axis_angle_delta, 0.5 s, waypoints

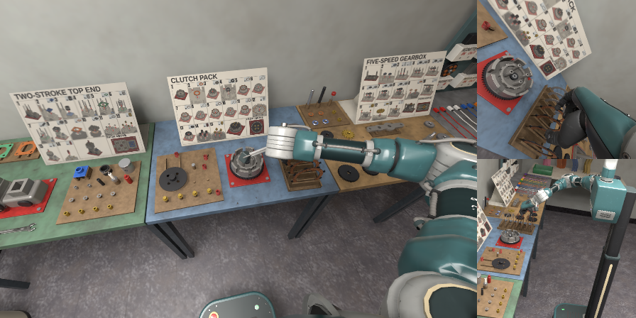R 519 -245 983, -1 -40 -92, 100 -5 1, 27, tips 15 18 124, 15 77 125, 6 43 74, -10 40 66, -21 39 60. Base. Head -11 53. Camera 126 -19 1525, 59 -11 -80, -19 -98 0

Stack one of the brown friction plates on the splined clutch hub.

position: -4.7 -5.9 -1.5; rotation: 0.61 0.21 -0.76 1.2; gripper: 1.0; thumb: 0.0 1.2 0.0; index: 0.0 -1.4 0.0; middle: 0.0 0.0 0.1; ring: 0.0 0.0 0.1; little: 0.0 0.0 0.0
base: 0.0 0.0 0.0
